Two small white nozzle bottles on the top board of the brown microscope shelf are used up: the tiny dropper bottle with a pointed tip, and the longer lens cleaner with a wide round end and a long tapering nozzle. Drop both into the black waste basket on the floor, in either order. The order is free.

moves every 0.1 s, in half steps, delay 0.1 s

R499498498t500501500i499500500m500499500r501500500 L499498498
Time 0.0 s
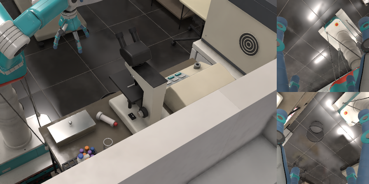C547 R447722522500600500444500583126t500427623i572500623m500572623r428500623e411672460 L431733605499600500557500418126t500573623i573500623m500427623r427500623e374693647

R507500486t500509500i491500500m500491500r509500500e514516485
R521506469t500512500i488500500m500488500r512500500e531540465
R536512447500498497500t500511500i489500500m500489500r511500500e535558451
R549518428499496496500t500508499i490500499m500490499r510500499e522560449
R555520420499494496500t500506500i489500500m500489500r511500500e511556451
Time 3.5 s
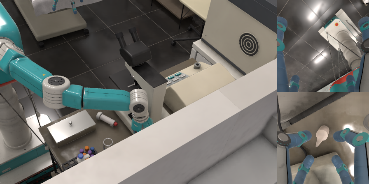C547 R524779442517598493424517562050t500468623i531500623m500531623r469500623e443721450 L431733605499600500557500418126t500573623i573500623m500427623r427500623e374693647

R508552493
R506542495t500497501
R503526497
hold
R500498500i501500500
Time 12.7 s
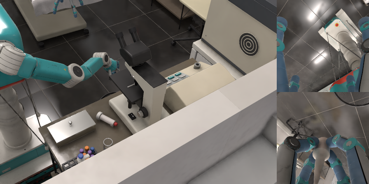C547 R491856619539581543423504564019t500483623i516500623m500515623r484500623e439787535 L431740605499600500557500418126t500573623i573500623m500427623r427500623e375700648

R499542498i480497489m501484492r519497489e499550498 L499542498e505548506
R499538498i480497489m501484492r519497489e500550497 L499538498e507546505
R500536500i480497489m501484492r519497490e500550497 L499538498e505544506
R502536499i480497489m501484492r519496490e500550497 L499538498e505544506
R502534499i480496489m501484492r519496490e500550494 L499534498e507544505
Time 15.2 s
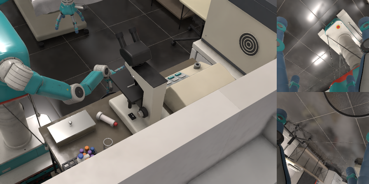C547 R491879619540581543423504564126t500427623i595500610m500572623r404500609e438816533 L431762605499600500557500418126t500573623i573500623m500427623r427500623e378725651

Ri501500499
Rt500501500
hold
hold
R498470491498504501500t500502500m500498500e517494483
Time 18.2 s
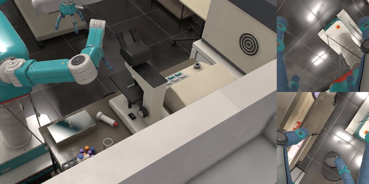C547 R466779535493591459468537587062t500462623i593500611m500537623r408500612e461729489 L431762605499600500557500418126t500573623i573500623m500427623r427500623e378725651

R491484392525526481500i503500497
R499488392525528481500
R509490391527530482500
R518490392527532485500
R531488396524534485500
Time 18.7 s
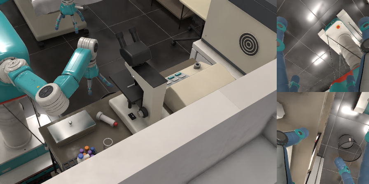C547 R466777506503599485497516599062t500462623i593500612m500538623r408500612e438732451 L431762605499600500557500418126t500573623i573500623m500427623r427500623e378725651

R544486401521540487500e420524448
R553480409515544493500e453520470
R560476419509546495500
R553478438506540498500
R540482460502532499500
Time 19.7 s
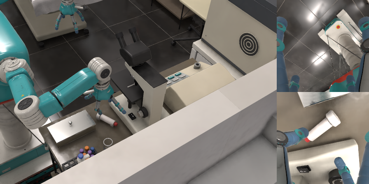C547 R483771477508600497547499588062t500462623i593500612m500538623r408500612e421737439 L431762605499600500557500418126t500573623i573500623m500427623r427500623e378725651

R502546493498508501500
R502562493498508501500t500505500m500495500
R502566493t500501500m500499500
R503558495t500505499i503500497m500493499r497500497
R502542499t500502500m500497500r496500497e502508499
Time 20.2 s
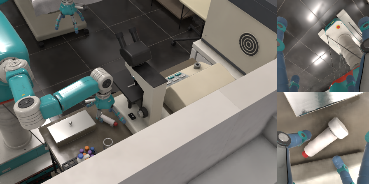C547 R484786476506600495551501586052t500467623i593500612m500533623r408500612e420736438 L431762605499600500557500418126t500573623i573500623m500427623r427500623e378725651

R500522500t500505499m500493498r497500497
Rt500499500m500500501r496500497
Rt500499501
Rt500499501r498500498
Rt500503500i504500496m500496500r497500497
Rt500505500m500494500
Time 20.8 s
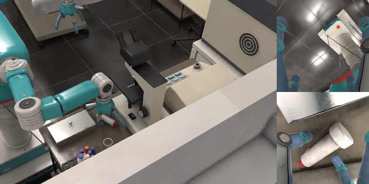C547 R485791475507600495551501586047t500469623i592500612m500530624r406500611e420737438 L431762605499600500557500418126t500573623i573500623m500427623r427500623e378725651

Rt500505500m500494500r497500497
Rt500505500m500494500
Rt500505500m500494500
Rt500505500m500494500
Rt500505500m500494500
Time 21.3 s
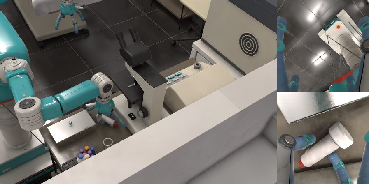C547 R485791475507600495551501586032t500477623i592500612m500522624r407500611e420737438 L431762605499600500557500418126t500573623i573500623m500427623r427500623e378725651

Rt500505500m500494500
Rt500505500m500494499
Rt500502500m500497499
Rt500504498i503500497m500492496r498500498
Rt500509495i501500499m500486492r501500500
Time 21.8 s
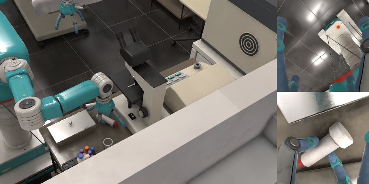C547 R485791475507600495551501586022t500482624i592500612m500517624r407500611e420737438 L431762605499600500557500418126t500573623i573500623m500427623r427500623e378725651

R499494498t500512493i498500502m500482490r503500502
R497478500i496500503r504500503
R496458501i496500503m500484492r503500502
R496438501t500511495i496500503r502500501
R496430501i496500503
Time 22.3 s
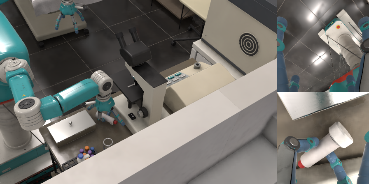C547 R484787476507600496551500586019t500483622i588500615m500515623r414500617e420737438 L431762605499600500557500418126t500573623i573500623m500427623r427500623e378725651

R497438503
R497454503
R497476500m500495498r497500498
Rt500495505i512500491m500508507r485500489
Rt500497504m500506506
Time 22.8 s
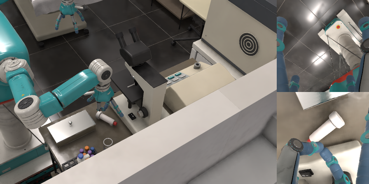C547 R483773476507600496551500586000t500492619i584500618m500502617r418500620e421736439 L431762605499600500557500418126t500573623i573500623m500427623r427500623e378725651

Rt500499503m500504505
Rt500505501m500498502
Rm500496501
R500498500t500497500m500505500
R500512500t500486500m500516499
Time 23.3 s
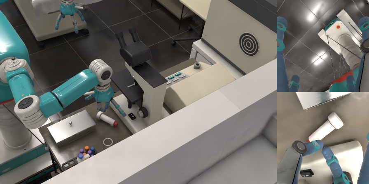C547 R483773476507600496551500586001t500492623i594500610m500506624r405500610e421736439 L431762605499600500557500418126t500573623i573500623m500427623r427500623e378725651

R499528498t500482500m500524500
R500536497t500482500m500520500
R500538497i502500498
R500540497500502500500e497506497
R500538497e502508499
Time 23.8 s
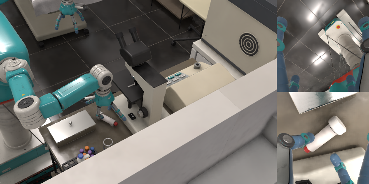C547 R484782476506600496551501586043t500472623i595500610m500528623r405500610e420736438 L431762605499600500557500418126t500573623i573500623m500427623r427500623e378725651

R500534500
R499530498
R499516498
hold
R500496500i503500497
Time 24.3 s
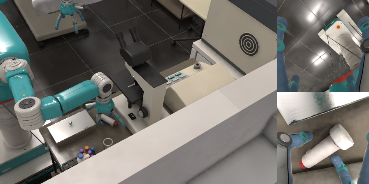C547 R484791476506600495551501586047t500470623i594500610m500530623r405500610e420737438 L431762605499600500557500418126t500573623i573500623m500427623r427500623e378725651

hold
Rt500504500i502500498m500496500
Rt500505500m500495500
Rt500505500
Rt500505500m500495500
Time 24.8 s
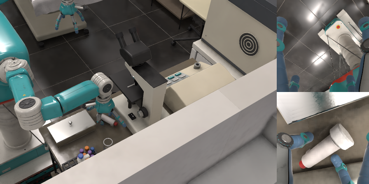C547 R484791476507600495551501586042t500473623i594500610m500528623r405500610e420737438 L431762605499600500557500418126t500573623i573500623m500427623r427500623e378725651

Rt500505500m500495500
Rt500505500m500495500
Rt500505500m500495500
Rt500505500m500495500
Rt500505500m500495500
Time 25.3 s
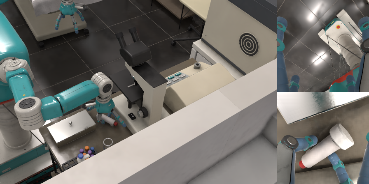C547 R484791476507600495551501586027t500480623i594500610m500521623r405500610e420737438 L431762605499600500557500418126t500573623i573500623m500427623r427500623e378725651

Rt500505500m500495500
Rt500502499m500496498
Rt500507496i501500499m500489494r501500500
Rt500512493i498500502m500482490r503500503
Rt500514492i495500504m500481489r506500505
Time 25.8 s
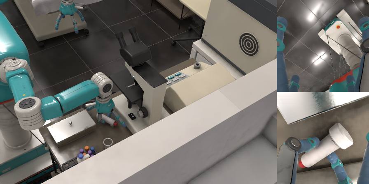C547 R484791476507600495551501586021t500483623i594500611m500517623r405500610e420737438 L431762605499600500557500418126t500573623i573500623m500427623r427500623e378725651

Ri494500505m500481490r506500504
R499494498t500513493i494500504r506500504
R497478500i495500503r504500503
R497456500i496500503r506500504
R497438503i495500503
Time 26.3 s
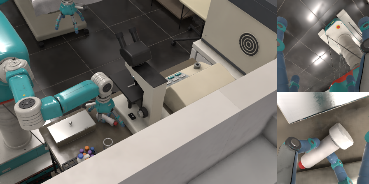C547 R484789476507600495551501586019t500484622i586500616m500517622r413500616e420737438 L431762605499600500557500418126t500573623i573500623m500427623r427500623e378725651

R497430503i495500503r503500502
R496438501i498500501r502500501
R496454501i498500501
R498474501
R500490500i497500501r501500501
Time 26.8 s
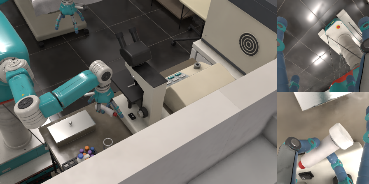C547 R483774476507600496551500586019t500484622i582500619m500517622r418500619e421736439 L431762605499600500557500418126t500573623i573500623m500427623r427500623e378725651

hold
Ri497500501r501500500
R494496502500496500500i496500502r497500498
R479500518499480498500
R462504538499460496500e488510492
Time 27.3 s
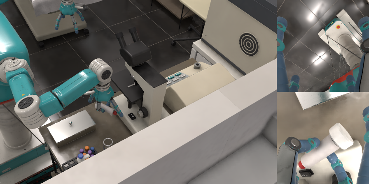C547 R483773477506600496550501586019t500484622i577500621m500517622r420500621e421736439 L431762605499600500557500418126t500573623i573500623m500427623r427500623e378725651

R447504562499448496500e492510494
R441504578497444497500e503502500
R443502590494448500500e526496512
R448498596493454504500
R459496599490460506500
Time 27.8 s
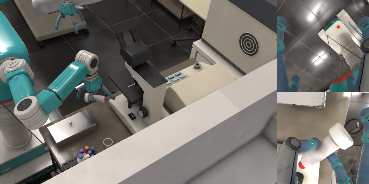C547 R470775495511599497507503600019t500484622i575500622m500517622r418500619e422737439 L431762605499600500557500418126t500573623i573500623m500427623r427500623e378725651

R469494604489466509500
R480492608488472510500
R491494609485478513500
R499496609486482515500
R507500608486484515500e571478621
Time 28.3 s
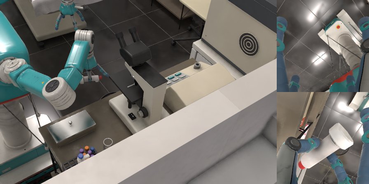C547 R463774524505599487476514596019t500484622i575500622m500517622r418500619e446729460 L431762605499600500557500418126t500573623i573500623m500427623r427500623e378725651

R515506609489486515500
R521512609491488514500
R525522602492488512500
R528530600495488510500e523508612
R532538594501490507500e513506603
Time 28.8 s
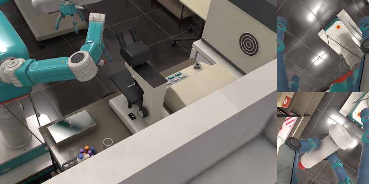C547 R468778554493597476461520590019t500484622i575500622m500517622r417500619e462728494 L431762605499600500557500418126t500573623i573500623m500427623r427500623e378725651

R532544589504492505500e509518593
R532556583506490500500e507532581
R533566577509490498500
R530572572513490494500
R527578564518488490500
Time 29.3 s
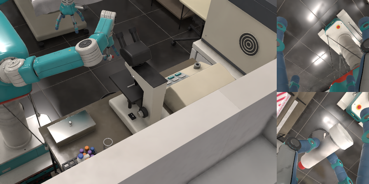C547 R477792578491597477452516586019t500484622i575500622m500517622r417500619e464734520 L431762605499600500557500418126t500573623i573500623m500427623r427500623e378725651

R524582558521488487500
R522586555524488485500e506556519 Le498500501
R519590550525486481500
R517592544526484478500
R511594540527484476500
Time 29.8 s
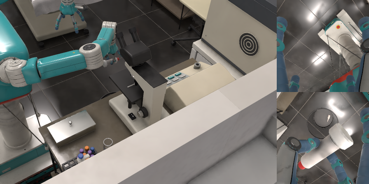C547 R484816595505600495443507582019t500484622i575500622m500517622r417500619e465748528 L431762605499600500557500418126t500573623i573500623m500427623r427500623e378725651

R510598536529484475500
R510600533526486475500
R508602530526486475500
R504602529524484476500
R504604526523484478500
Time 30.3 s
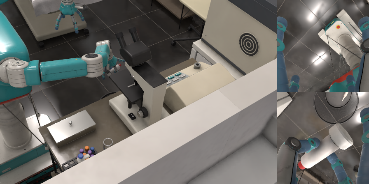C547 R488844606526594520433503574019t500484622i575500622m500517622r417500619e465764530 L431762605499600500557500418126t500573623i573500623m500427623r427500623e378725651

R503606524521484479500e480578517
R500604521517486480500e472580519
R500602521512486484500e462592520
R500598518511488488500e453592522
R501582513508490493500
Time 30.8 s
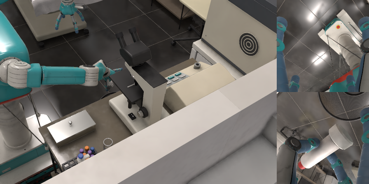C547 R489874614538584539423506564019t500484622i575500622m500517622r417500619e458786535 L431762605499600500557500418126t500573623i573500623m500427623r427500623e378725651

R501556507503492495500
R503526503
R500508500
hold
hold
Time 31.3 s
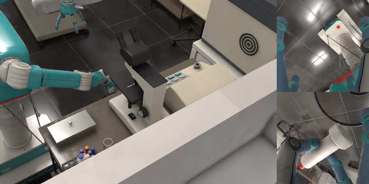C547 R489887617539581543420507560019t500484622i575500622m500517622r417500619e450798540 L431762605499600500557500418126t500573623i573500623m500427623r427500623e378725651

R499494498t500510495m500486493r499500499
Rt500503498m500495498
R499492498t500499500m500501500r499500500
R497488497t500498500m500502500
R495476494t500497500m500503500
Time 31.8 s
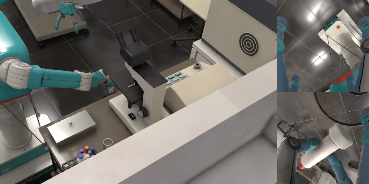C547 R489887617539581543420507560021t500483623i575500622m500518623r419500620e450798540 L431762605499600500557500418126t500573623i573500623m500427623r427500623e378725651

R491462489t500496500m500504500
R486440483t500488500i510500494m500512500r493500495e536474450
R482420479t500480500i513500493m500519500r491500494e539474435
R480412477t500476500i514500492m500524500r492500494
R482418479i513500491r492500494
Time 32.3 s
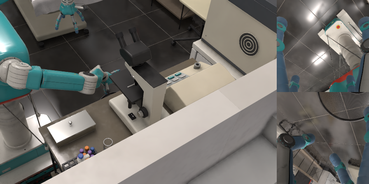C547 R486875613540581543420507560044t500471623i582500619m500528623r413500616e458792529 L431762605499600500557500418126t500573623i573500623m500427623r427500623e378725651

R486434483i509500493r494500495
R490456488
R493474495i504500497
R496490498
Rr499500499
